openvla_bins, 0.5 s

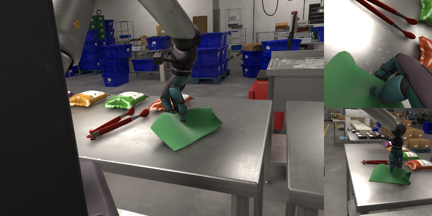R 52 32 806, 32 95 -1, -63 22 75, 6, tips 16 35 125, 21 57 126, 4 55 126, -13 50 122, -28 52 109. Camera 297, -7 -96 -27

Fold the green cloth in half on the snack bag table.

123 130 134 129 128 129 0 128 128 128 128 128 128 128 128 128 128 128 128 128 128 128
